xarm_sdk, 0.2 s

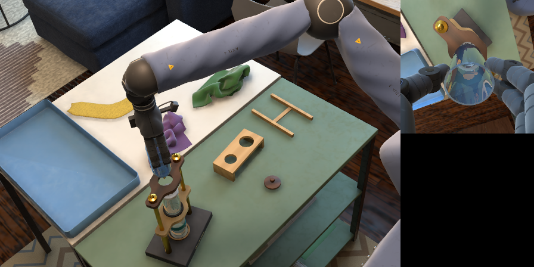R 723 261 443, 0 0 -100, -96 29 0, 48, tips 0 -35 176, 15 35 178, -15 35 178. Camera -234 614 1576, 60 -31 -73, -56 -82 -11
arm.set_servo_cartesian([722.6, 261.3, 442.7, 180.0, -0.2, -106.9])
arm.set_gripper_position(269)
arm.move_thumb(0.0, -35.4, 175.9)
arm.move_index(15.2, 35.0, 177.5)
arm.move_middle(-15.2, 35.5, 177.7)

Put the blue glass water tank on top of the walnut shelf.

arm.set_servo_cartesian([722.5, 261.4, 443.2, 179.9, -0.2, -106.9])
arm.set_gripper_position(187)
arm.move_thumb(0.0, -21.3, 172.8)
arm.move_index(15.2, 22.6, 174.7)
arm.move_middle(-15.2, 22.0, 174.8)
